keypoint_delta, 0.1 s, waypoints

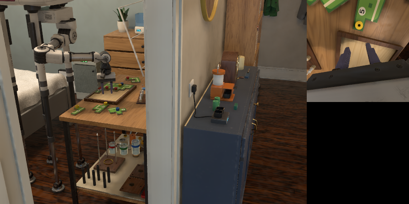R -300 762 2023, 0 100 1, -99 0 -14, 42. Base. Camera 820, -1 38 92, 100 1 0

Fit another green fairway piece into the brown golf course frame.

R493509464499501483498501511 B500500500
